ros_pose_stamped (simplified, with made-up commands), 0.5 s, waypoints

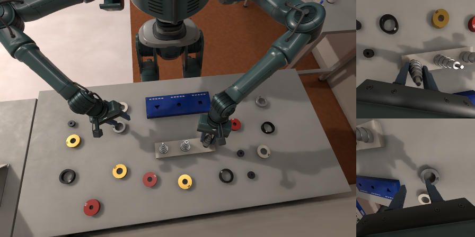R 409 -249 72, -6 35 -94, 16 -92 -35, 50. L 537 88 83, 23 -10 -97, -34 -94 1, 33. Base. Camera 729 -79 787, -39 8 -92, 13 99 3
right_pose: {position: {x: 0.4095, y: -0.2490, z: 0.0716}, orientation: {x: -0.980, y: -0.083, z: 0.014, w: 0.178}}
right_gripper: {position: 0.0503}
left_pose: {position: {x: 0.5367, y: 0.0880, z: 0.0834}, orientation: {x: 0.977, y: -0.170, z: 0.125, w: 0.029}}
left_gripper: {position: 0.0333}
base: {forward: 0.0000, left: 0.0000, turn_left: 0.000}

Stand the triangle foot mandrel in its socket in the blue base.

right_pose: {position: {x: 0.4090, y: -0.2492, z: 0.0718}, orientation: {x: -0.980, y: -0.084, z: 0.014, w: 0.178}}
left_pose: {position: {x: 0.4771, y: 0.0139, z: 0.1342}, orientation: {x: 0.976, y: -0.175, z: 0.124, w: 0.030}}
left_gripper: {position: 0.0207}
base: {forward: -0.0005, left: -0.0001, turn_left: 0.000}
